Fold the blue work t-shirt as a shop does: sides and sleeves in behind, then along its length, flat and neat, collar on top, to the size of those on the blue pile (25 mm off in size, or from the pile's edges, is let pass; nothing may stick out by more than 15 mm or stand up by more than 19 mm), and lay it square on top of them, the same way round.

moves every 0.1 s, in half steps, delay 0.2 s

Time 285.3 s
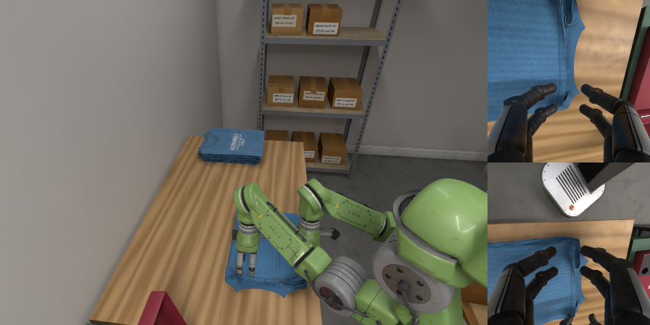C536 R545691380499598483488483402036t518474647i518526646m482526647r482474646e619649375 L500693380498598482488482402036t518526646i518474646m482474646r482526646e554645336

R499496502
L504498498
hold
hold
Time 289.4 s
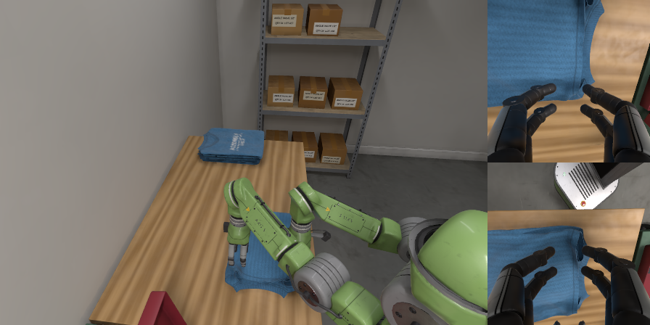C536 R540694380499599488488488401040t518472647i518528647m482528647r482472647e613646364 L495694386498599489488489401040t518528646i518472646m482472647r482528646e543641334

R491530482521500499500t500496500i500504500m500504500r500496500 L498530480520500498500t500503500i500496500m500496500r500504500
R494530488520500501500 L500530487520500498500
R498528493513500500500 L502528494
R501526498506500499500 L501526498506500499500
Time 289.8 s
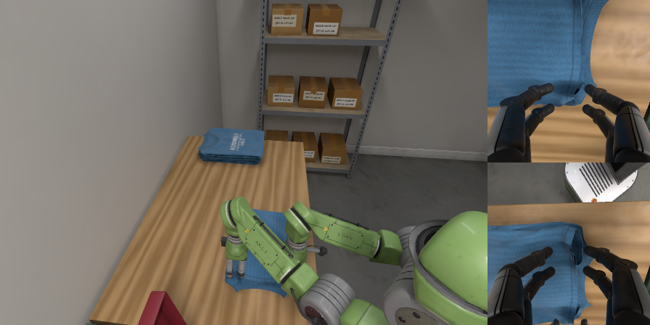C536 R537701376500600503488503401048t518468647i518532647m482531647r482469647e612649359 L494701382500600503488503401047t518532646i518468646m482468647r482532646e546649325

R503524503 L502524501
R503520503502500501500 L503520500
R504516501 L504516501
R503514500 L504512501
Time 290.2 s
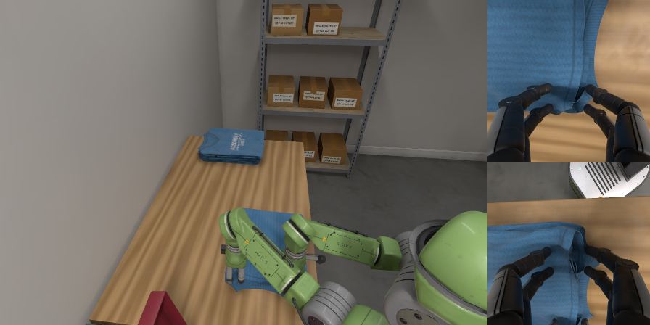C536 R537707377501600508488508401050t518467647i518533647m482533647r482467647e612652358 L494707382501600508488508401049t518533646i518467646m482467647r482533646e547653322

R503510500 L503508503
R503504503 L502506501
R503502503
hold
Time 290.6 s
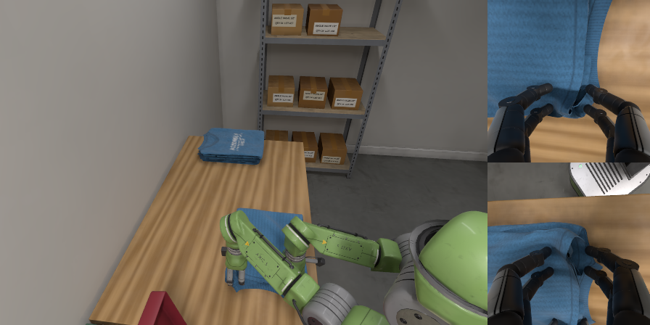C536 R537709377501600508488508401050t518467647i518533647m482533647r482467647e612653358 L494709382501600508488508401049t518533646i518467646m482467646r482533646e547654322

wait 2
R503502500 L503502500
R503504500 L503504500
R503504500
R503504500 L503504500
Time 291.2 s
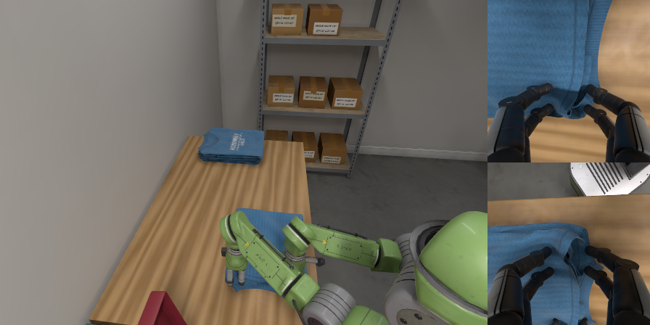C536 R537710377501600508488508401050t518467647i518533647m482533647r482467646e612654358 L494710382501600508488508401049t518533646i518468646m482467646r482533646e547654322

R503506500 L502504501500500500500
L502504501
Li500499501m500499501
R502506501 L503506500
Li500498501
Rt500501500 Lt501500501
Rr500499501
Lm500498500
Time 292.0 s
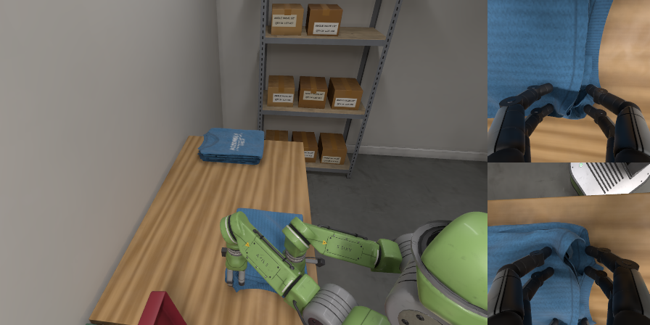C536 R537710377500600508488508401049t519468646i518533647m482533647r482467646e612654358 L494710382501600508488508401049t519533647i518468647m482468647r482533646e547654322

Rt500502500i500498500m500498500r500501501 Lt500498500i500500501m500501500r500499500
R503506503t500505499i500493499m500493499r500507499 L503506503500500500500t500496499i500506499m500506499r500495499
R505506504501500498500t500511497i500484496m500483496r500516496 L503504503t499490498i500513497m500513498r500487498
R505506504t500520494i500473491m500472491r500528491 L503504503t500483496i500523493m500523494r500477494
R503504503t500523493i500470488m500469488r500531488 L503504503500500500500t500477492i500532488m500532488r500470489
R503502500500500500500t500516496i500481494m500481494r500521493 L503504503503500500500t500483494i500524491m500524491r500478492
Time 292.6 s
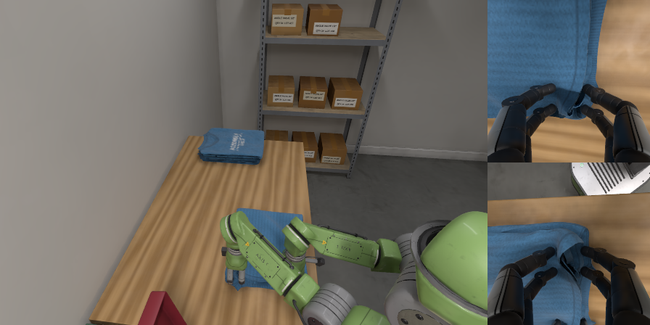C536 R537710378501600509488509401031t519475645i518522644m482522644r482477645e612654358 L494710383501600509488509401034t518526646i518475645m482475645r482524645e547654322

R503502500503500500500t500507500i500494500m500493500r500508499 Lt500493498i500509498m500510497r500492498
R504504501t500503500i500498501m500497501r500504500 L504500501t500498501i500502501m500505500r500497501
R503504503t500497502i500505503m500505503r500496502 L503502503503500500500t500503503i500494504m500496503r500504503
R503506505500500500500t500492503i500512505m500512504r500489504 L502504504t500508503i500486505m500489504r500511504
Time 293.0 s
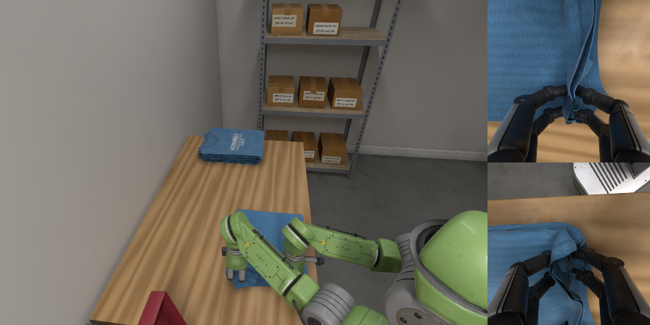C536 R537710379501599511488511401006t519487643i518509641m482509642r482490642e612654358 L494710384501599510488510401004t519513642i518493641m482490642r482510641e547654322

R503506505503500500500t500493503m500511504 L502504507t500507503i500487505m500489504r500510504
R505506507t500493503i500509503r500489504 L504504508503500500500t500506502i500488504m500490504r500508503
R505506507503500500500t500496502i500503501m500501501r500494503 L503504505t500503502i500494503m500495503r500502501
R505508507503500500500t500501500i500495499m500495499r500502500 L503506505503500500500t500497500i500503500m500503500r500494499
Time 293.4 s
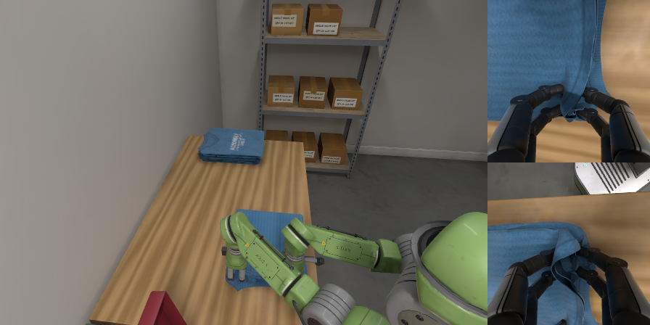C536 R537710379501599512488512401019t519483645i518518646m482518646r482484644e612654358 L494710384501599512488512401018t519518645i518484645m482484645r482519646e547654322

R505508507504500498500t500509497i500485495m500485495r500513496 L503506505504500498500t500489497i500515495m500515495r500483494
R505506507504500498500t500516493i500473488m500474488r500524489 L503504505506500499500t500480492i500526488m500526488r500472487
R503504505504500498500t500521490i500468483m500469483r500530484 L503502505t500478489i500530483m500531483r500469483
R505504504503500500500t500520491r500527485 L503502503503500500500i500525486m500527485r500474486
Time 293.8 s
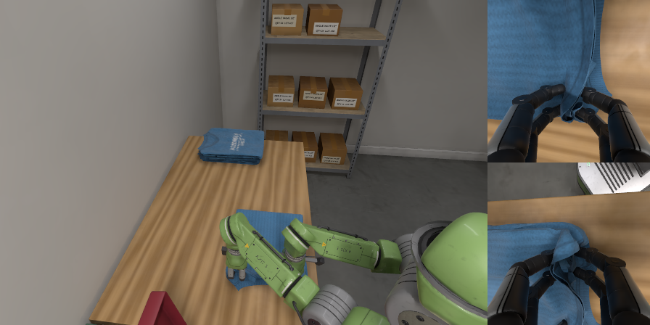C536 R537711381502599515488515402009t519487644i518511644m482511644r482489643e612654358 L494710386502599514488515402006t519512644i518490643m482489644r482511643e547655322

R505504504503500500500 L503502503504500498500t500481491i500525486
R505504504m500473485r500527485 L503502505503500500500t500481490i500526485r500473485
R505506507t500519490i500472484 L504504508i500527485m500527484r500472485
Rm500472485 Lt499480490
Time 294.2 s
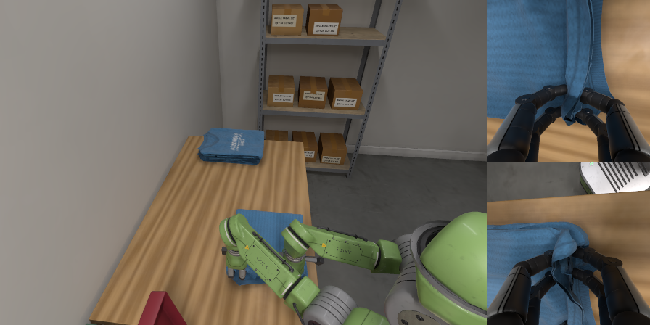C536 R537710381502599517488517402003t519490644i518509643m482509643r482491643e612654357 L494710386502599517488517402002t519510644i518492643m482492643r482510643e547655322

R505504507m500472484 L503504505
Lm500528484r500472484
R503506503r500528484
R503506503 L503506503i500528484
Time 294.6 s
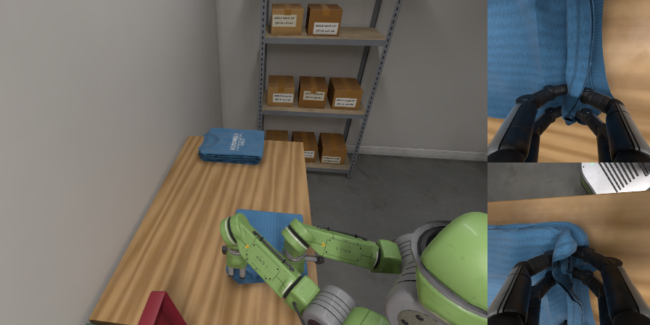C536 R537710382502599517488517402003t519490644i518509643m482509643r482491643e612654358 L494710387502599517488517402002t519511644i518492643m482491643r482509643e547655322

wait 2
Lt500479489
R503502503 L503502503
R503490503e503488500 L503490503e500488500
R503476503i500471483e503472500 L503476503r500471484e500472500
R504462501e503462500 L503462503m500529483e500460500
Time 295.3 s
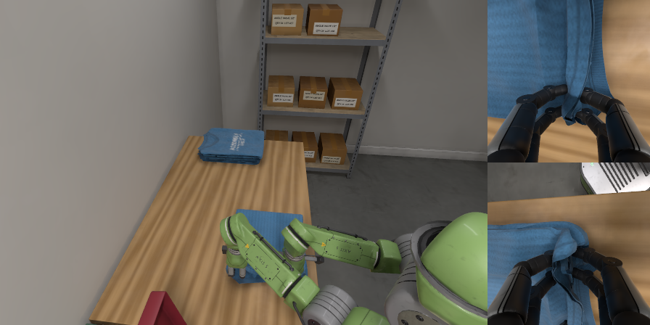C536 R537710382502599517488517402003t519490644i518509643m482509643r482492643e612654358 L494710387502599517488517402002t519511644i518492643m482492644r482509643e547655322

R504450498m500472484e500458500 L504448498e500456500
R503446497e500454500 L504444498r500471483e500456500
R503452497e500454500 L501452498e499456502
R503456500e500456500 L501456498e499456502
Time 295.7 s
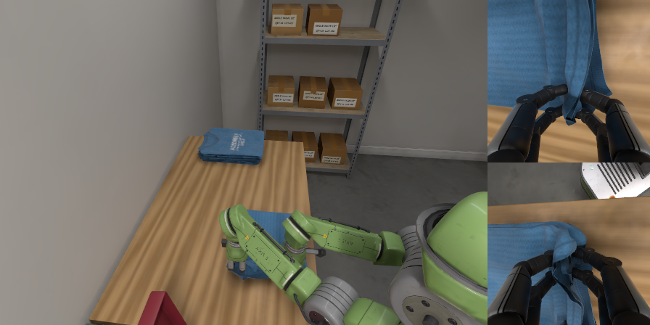C536 R538701383502599517488517402003t519490644i518509643m482509643r482492643e612646358 L494701388502599517488517402002t519510645i518492643m482492644r482509644e547647322

R503458500e499458502 L503456500e499456502
R503458500e500458500 L503458500e499458502
R501456498e500456500 L503456500e499458502
R501454498e497456500 L501454498e499456502
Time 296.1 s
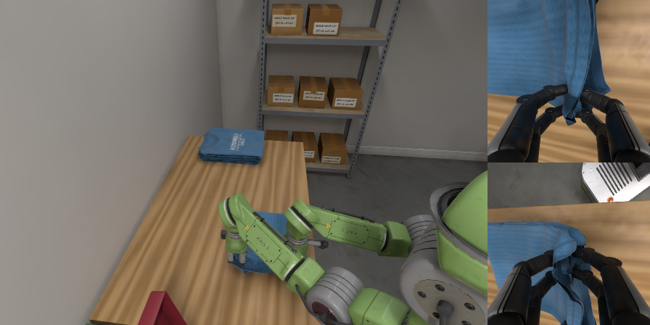C536 R538691383502599517488517402003t519490644i518509643m482509643r482492643e612636358 L494691388502599517488517402002t519510645i518492643m482492644r482509644e547638322

R503456500e500458500 L501454498e499456502
R504458498e500458500 L504456498e499458502
R503458500e500458500 L503458500e499458502
R503460500e500460500 L503462500e499460502
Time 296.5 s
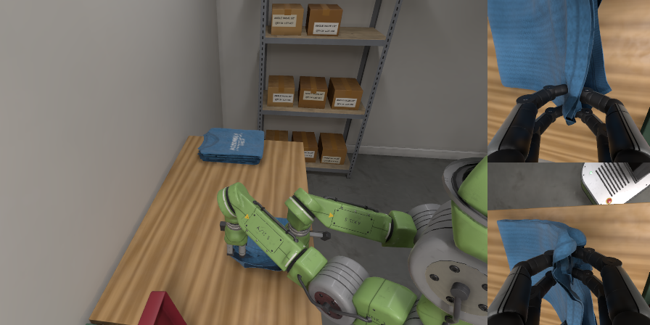C536 R538682383502599517488517402003t519490644i518509643m482509643r482492643e612627358 L494682388502599517488517402002t519510645i518492643m482491644r482509644e547628322

R503470500e500464500 L503470500e499464502
R503484500e500476500 L503484500e500478500
hold
hold
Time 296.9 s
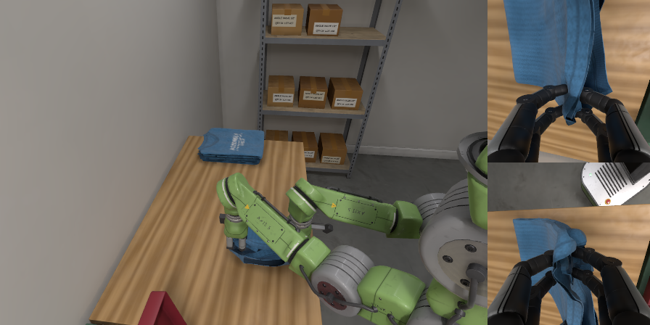C536 R538675383502599517488517402003t519490644i518509643m482509643r482492643e612618358 L494675388502599517488517402002t519510645i518492643m482491644r482509644e547619322

hold
hold
L504496498
hold
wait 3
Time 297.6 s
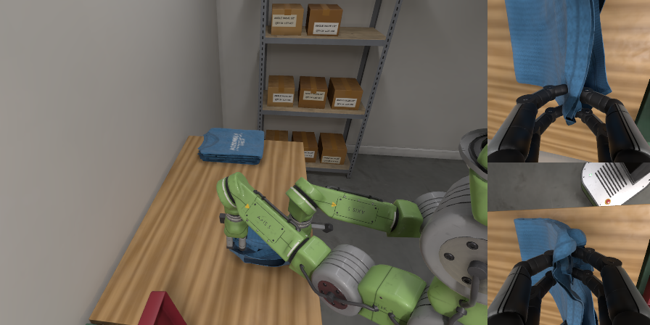C536 R538675383502599517488517402003t519490644i518509643m482509643r482492643e612617358 L494674388502599517488517402002t519510645i518492643m482491644r482509644e547618322

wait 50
R503494500502500501500 L503494500
R504490501 L503492503
R503488503 L503488505503500500500
R503486505 L503482505
R504480508503500500500 L503478505
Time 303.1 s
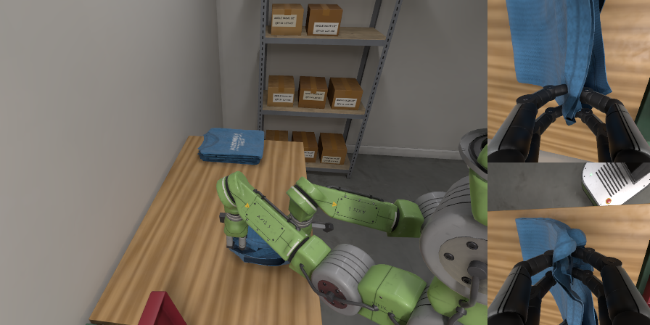C536 R538674383502598518488518402003t519490644i518509643m482509643r482492643e613617358 L494674388502599517488517402002t519510645i518492643m482491644r482509644e547618322

R505476509 L504476508
R506472512503498500500 L505474509503498500500
R506470515 L507470511
R506466515503496500500 L507466511503498500500i500529483
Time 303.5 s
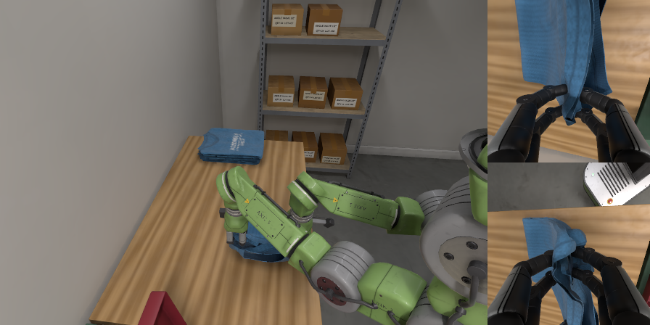C536 R538670385502598519488519402003t519490644i518509643m482509643r482492643e612616358 L495670390502598518488518402002t519510645i518492643m482491644r482509644e547617323

R507464516503496500500 L506462512503496500500
R509462520504496498500 L507460513503494500500
R511458522504494498500 L510458513503494500500
R509458520504494498500t500520490 L508458512504494501500
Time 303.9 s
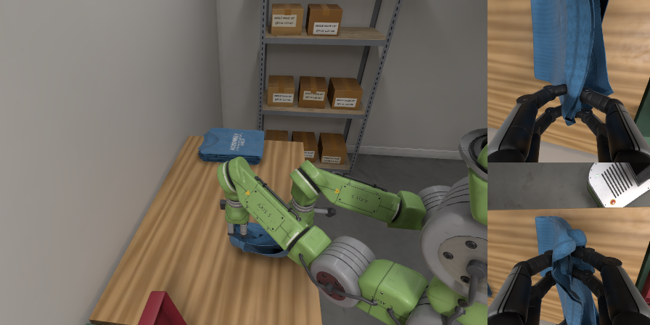C536 R539662389501598521491521403003t519490644i518509643m482509643r482492643e613612359 L495662393502598521491521403002t519510645i518492644m482491644r482509644e546613324

R509458523506494499500 L510458510506494499500
R511458524504492501500 L512458510504492498500
R514460524504490501500i500471483m500471483 L512458510503490500500
R517460524506488499500 L516458508504488501500
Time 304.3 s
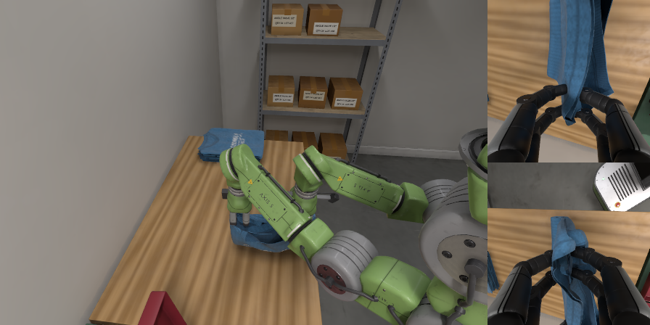C536 R540654394501597524495524403003t519490644i518509644m482509643r482492643e613609360 L497654395501597524495524403002t519510645i518492644m482491644r482509644e547611325

R520458526506486499500r500529483 L521458506506486499500
R524460527506484499500 L524458502506484499500
R525460526506482499500 L528460500506482499500
R527462527506482499500 L531464497504482501500e516502490
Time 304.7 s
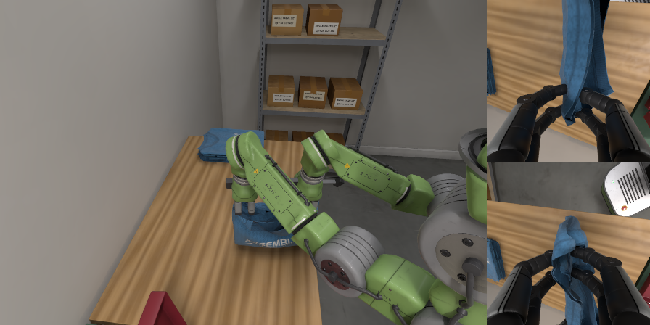C536 R543645400498596527504527404003t519490644i518509644m482509643r482491644e615606361 L500645398499596527504527404002t519510645i518492644m482491644r482509644e548607324

R528466528506480499500 L533466498506480502500
R530470527506480499500 L535468498506480499500
R531472525504480501500 L536472493506480499500t500479489
R532476524504478501500 L539476493504478501500
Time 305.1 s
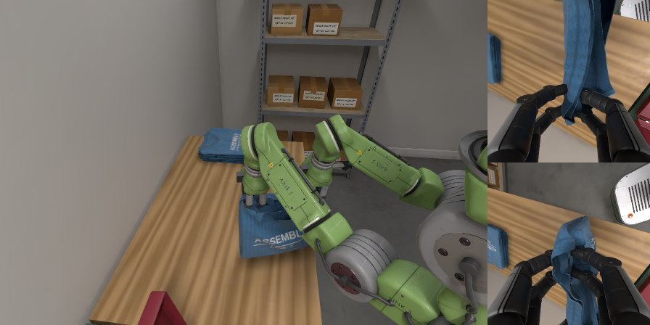C536 R548637406494595530518531407003t519490644i518509644m482509643r482491644e620605362 L505637398494595530518531407002t518510645i518492644m482491644r482509644e553607322

R534478522506478502500 L543478491504478501500m500530482
R535478523507478501500 L549478491504478501500
R538478520504478501500 L552478490504478501500
R540478520504478501500 L556480489503478503500
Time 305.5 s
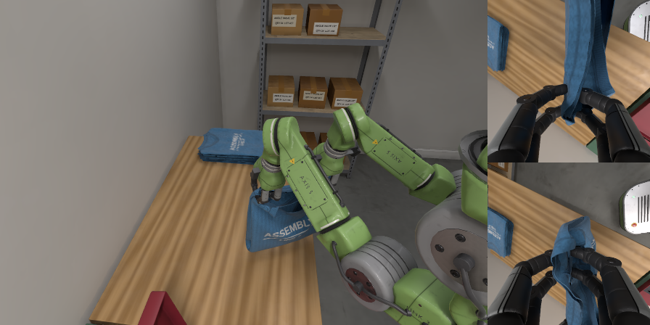C536 R554632412487594532532535412003t519490644i518509644m482509643r482491644e627605362 L513632397488594533533535412002t518510645i518492644m482491644r482509644e558606317

R542482521506476502500 L559482488503476503500
R542484518504476501500 L559484488503476503500
R541486516504478501500t499521489e514498499 L559486488503478500500e509538508
R538488513503480503500 L559488488503480500500e508536509
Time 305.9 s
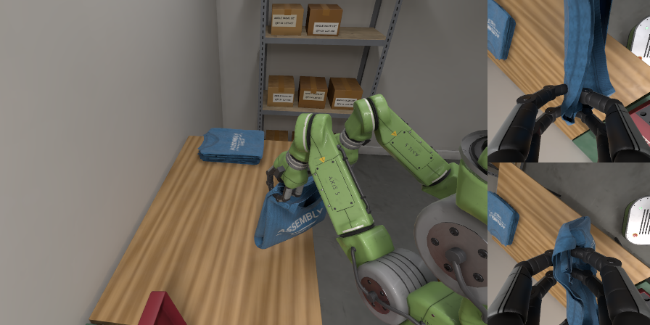C536 R563628417480592533547538420003t519490644i518509644m482509643r482491644e634605362 L525627394480592533547538420002t518510645i518492644m482491644r482509644e564608312

R535490513503480503500 L554490490502480501500e511512499
R535490511503482503500i500470482 L553492489502480501500
R534492509502484501500m500471483 L550492489502482501500
R531494507503484500500e507500501 L547492490502484501500e510498498
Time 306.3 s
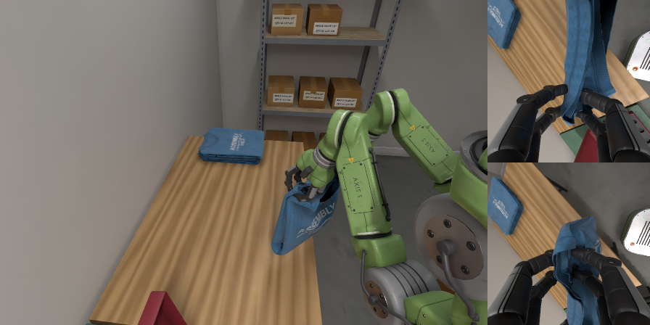C536 R571625420473591531559541430003t519490645i518509644m482509643r482491644e640607361 L538625392474591532558541430002t517510645i518492644m482491644r482509644e567613312

R527494504502484501500 L542496490502486501500e507500501
R523496503502486501500 L536496493500488500500e507494498
R520496504502490501500 L532498492500488500500e506492499
R517498504502492501500 L529498493500490500500e506496499
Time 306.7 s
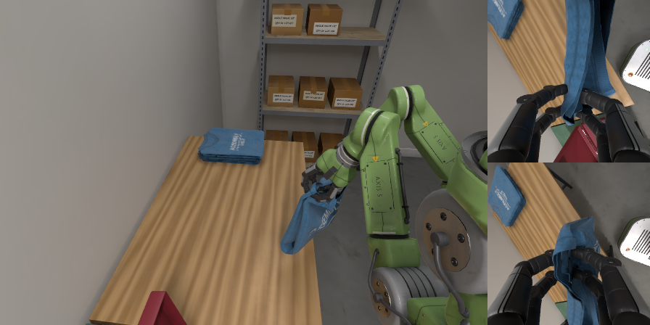C536 R577624422469591529566542438003t519490645i518509644m482509644r482491644e644608360 L548623390468590529566543438002t517510645i518492644m482491644r482509644e569613310

R514498501502492501500 L525498492500492500500e506496499
R513498500500494500500 L519496495502494501500
R508498499500494500500 L514498496500496500500
R506498499 L508500496
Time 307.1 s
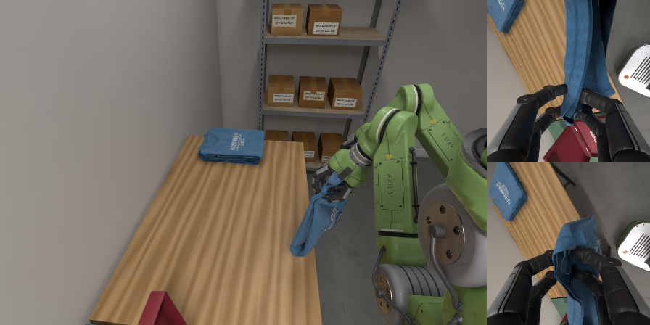C536 R581623423466590527570544444003t519490645i518509644m482508644r482491644e646608358 L554623389466590527570543444002t517510645i518492644m482491644r482509644e570612310

L503500497500498500500
hold
hold
hold
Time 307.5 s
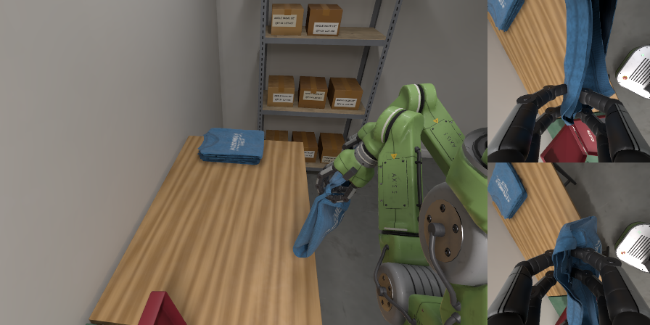C536 R582623424465590526572544445003t519490645i518509644m482508644r482491644e647608358 L556623389465590526571544445002t517510645i518492644m482491644r482509644e570611310

hold
R501496496 L501496496
R499496494
Re481546520 L501498496
Re481546520
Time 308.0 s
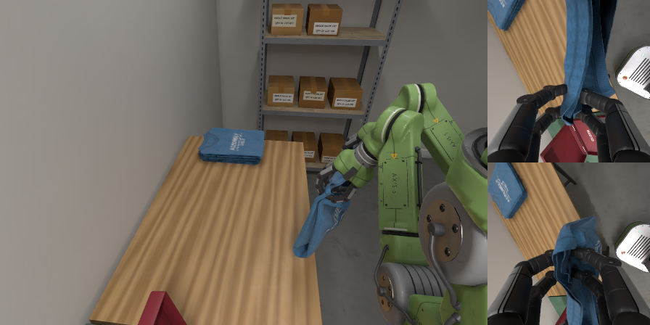C536 R582623423465590526571544445003t519490645i518509644m482508644r482491644e647608358 L555623389465590526571544445002t517510645i518492644m482491644r482509644e570611310

Re481546520
R503498497
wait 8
B502498501
B505494503
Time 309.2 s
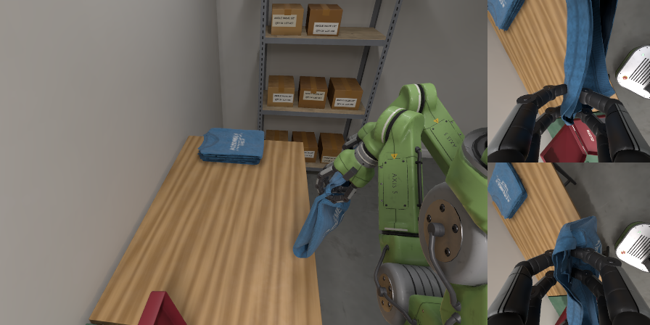C536 R582623423465590526571544445003t519490645i518509644m482508644r482491644e647608358 L555623389465590526571544445002t517510645i518492644m482491644r482509644e570611310

B509489505
B513485507
L505500507500500500500 B517481509
B520477511
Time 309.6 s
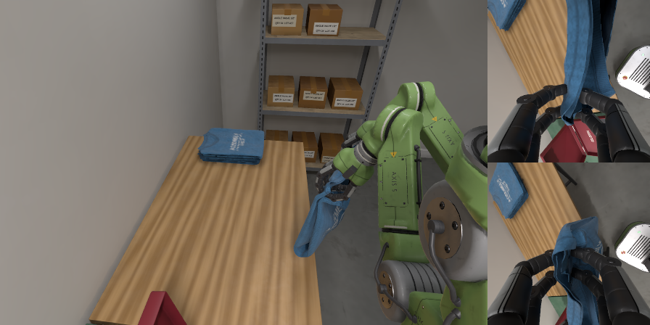C536 R582623426465590526572544446003t519490645i518509644m482508644r482491644e648608361 L556623391465590526572544446002t517510645i518492644m482492644r482509644e571611312

B523473513
B527470514
B530467516
B533463518
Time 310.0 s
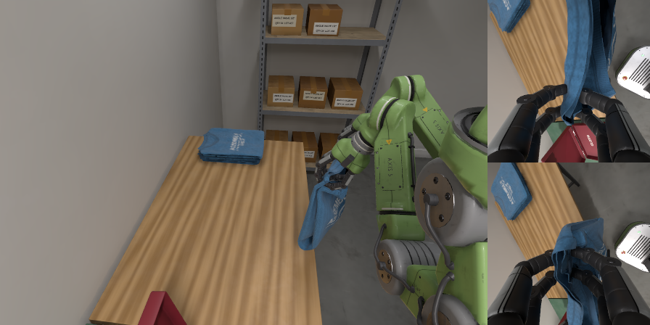C536 R582623438464590524574544449003t519490645i518509644m482508644r482491644e650608375 L557623403464590525574544449002t517510645i518492644m482492644r482509644e575611323

B535460519
B538457520
Lt501479488 B540455522
B542452523
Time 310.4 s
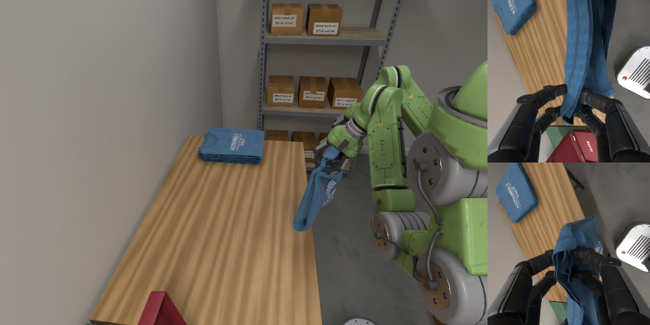C536 R581623458463590522577544453003t519490645i518509644m482508644r482491644e652608397 L559623420463590523577544453002t517510645i518492644m482492644r482509644e581611341

B544450523
B546449524
Rr500530482 B547448525
B547447526
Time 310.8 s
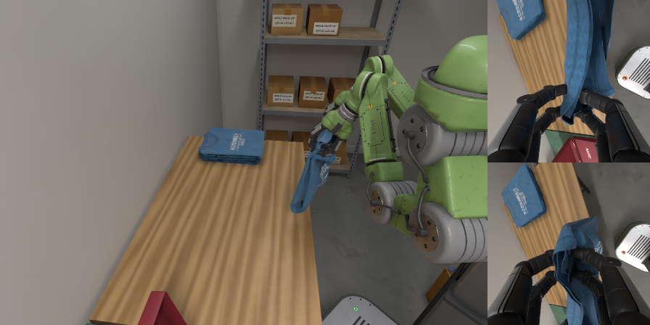C536 R579623482461590520580544459002t519490645i518509644m482508644r482491644e654608425 L559623443461590520580544458002t517510645i518492644m482492644r482509644e587611365

B548446526
B549446526
B549446526
B548447526
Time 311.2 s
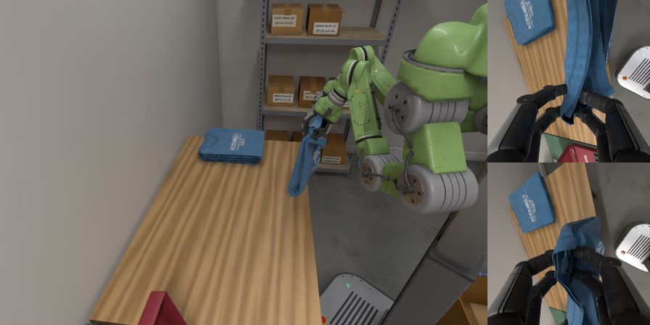C536 R575623509460590516583544465002t519490645i518509644m482508644r482491644e654608458 L558623469460590517583544465002t517510645i518492644m482492644r482509644e591611392

B547447525
B546448525
B546450525
B544452523
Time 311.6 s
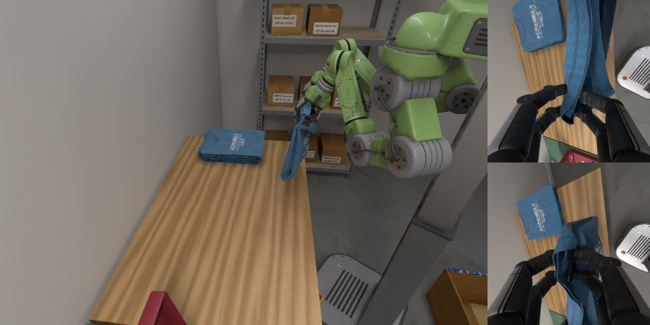C536 R568623535458590513585544472002t519490645i518509644m482508644r482491644e651608491 L554623494458590513585544472002t517510645i518492644m482492644r482509644e594611420

B542453522
B540455522
R501498496502500501500 B537458520
R501498496 B534461518
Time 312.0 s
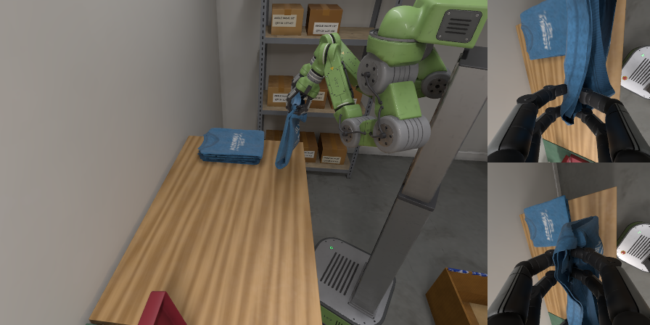C536 R560623558458590510587544478002t519490645i518509644m482508644r482491644e646608520 L549623516458590510587544478002t517510645i518492644m482492644r482509644e594611446

B532463517
B529467516
B526471514
B523474512
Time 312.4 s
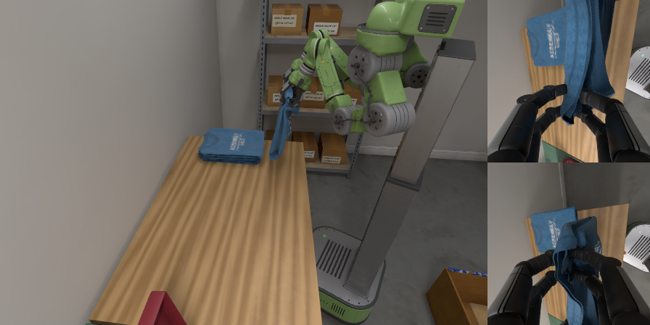C536 R552623576457590508588544483002t519490645i518509644m482508644r482491644e640608544 L544623533457590508588544483002t517510645i518492644m482492644r482509644e593611466

B519478511
B515482509
B512486506
B508491504
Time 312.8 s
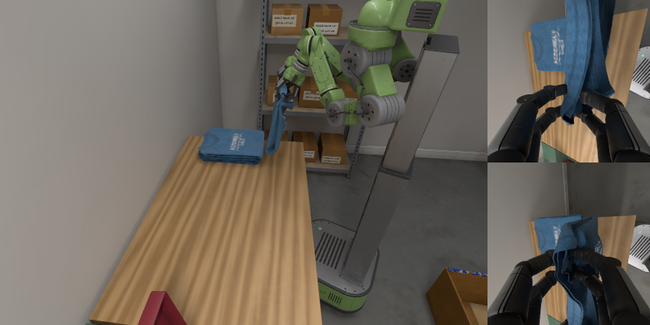C536 R547623587456590506589544486002t519490645i518509644m482508644r482491644e636608559 L540623544457590506589544486002t517510645i518492644m482492644r482509644e591611480

B504495503
hold
hold
hold
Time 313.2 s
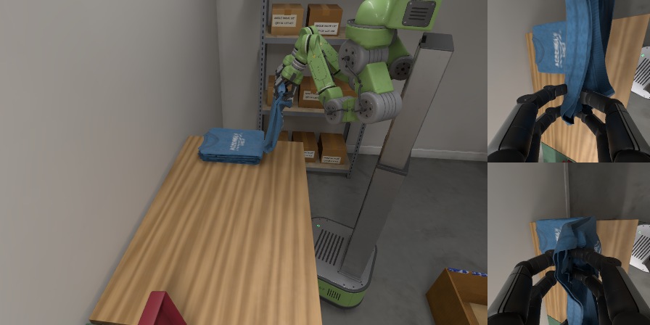C536 R545623591456590506589544487002t519490645i518509644m482508644r482491644e634608565 L539623548457590506589544487002t517510645i518492644m482492644r482509644e591611485

hold
hold
hold
hold
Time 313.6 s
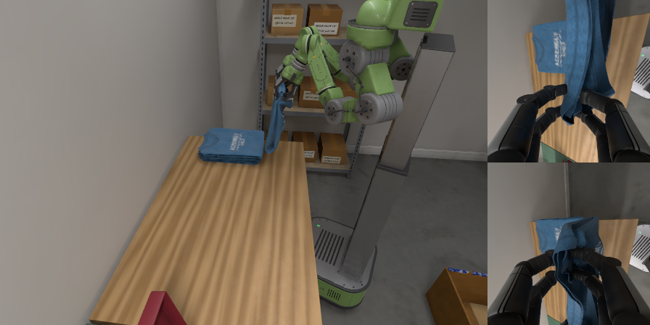C536 R545623590456590506589544487002t519490645i518509644m482508644r482491644e634608565 L539623547457590506589544487002t517510645i518492644m482492644r482509644e591611485

hold
hold
hold
hold
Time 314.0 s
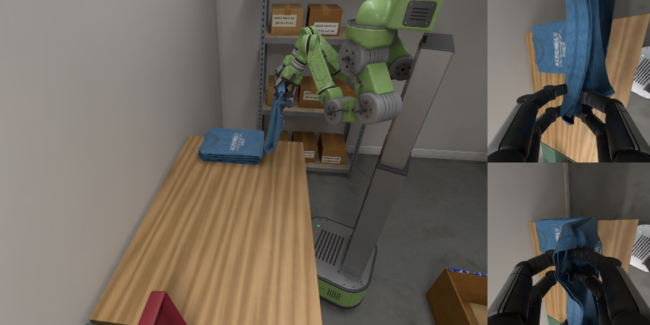C536 R545623590456590506589544487002t519490645i518509644m482508644r482491644e634608565 L539623547457590506589544487002t517510645i518492644m482492644r482509644e591611485

hold
hold
hold
hold
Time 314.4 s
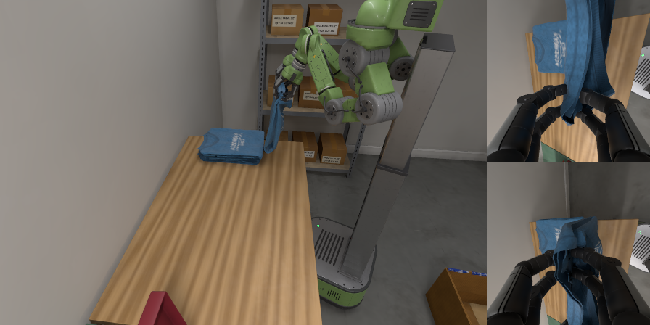C536 R545623590456590506589544487002t519490645i518509644m482508644r482491644e634608565 L539623547457590506589544487002t517510645i518492644m482492644r482509644e591611485

hold
hold
hold
hold
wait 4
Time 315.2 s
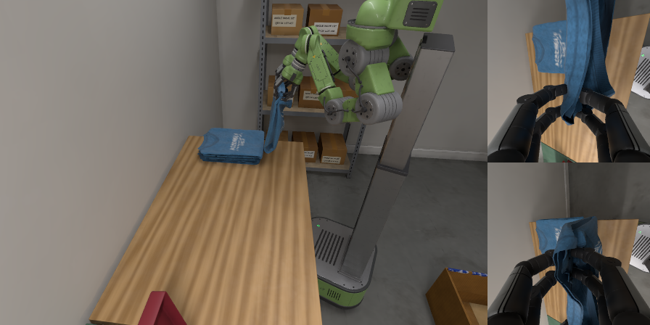C536 R545623590456590506589544487002t519490645i518509644m482508644r482491644e634608565 L539623547457590506589544487002t517510645i518492644m482492644r482509644e591611485

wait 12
R500500500 L498502499
R496502499 L496504499
R492502501501498498500e483508505 L493504499
R487504500 L490504500
R482508500 L484506500501498498500
R479510501500498500500 L479510501
